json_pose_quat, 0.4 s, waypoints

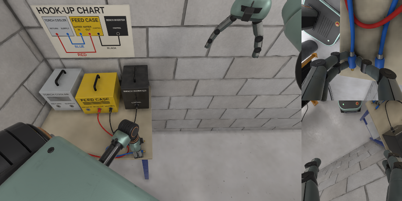R 623 4 1371, 0 0 -100, 0 100 0, 126, tips 0 -75 146, 12 74 147, -12 74 147. L 331 221 837, 1 -17 -99, 84 54 -9, 10, tips 0 15 144, 12 -13 146, -12 -12 146. Base. Camera 122 38 1603, 57 31 -76, 47 -88 0
{"right": {"position": [0.623, 0.004, 1.371], "rotation": [0.002, 0.000, -1.000, 0.001], "gripper": 0.126, "thumb": [0.000, -0.075, 0.146], "index": [0.012, 0.074, 0.147], "middle": [-0.012, 0.074, 0.147]}, "left": {"position": [0.331, 0.221, 0.837], "rotation": [0.044, 0.475, 0.876, -0.073], "gripper": 0.010, "thumb": [0.000, 0.015, 0.144], "index": [0.012, -0.013, 0.146], "middle": [-0.012, -0.012, 0.146]}, "base": [0.000, 0.000, 0.000]}

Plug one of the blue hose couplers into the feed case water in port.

{"right": {"rotation": [0.003, 0.000, -1.000, 0.001]}, "left": {"position": [0.348, 0.235, 0.881], "rotation": [0.042, 0.475, 0.876, -0.074], "gripper": 0.000, "thumb": [0.000, -0.003, 0.136], "index": [0.012, 0.001, 0.140], "middle": [-0.012, 0.003, 0.140]}}
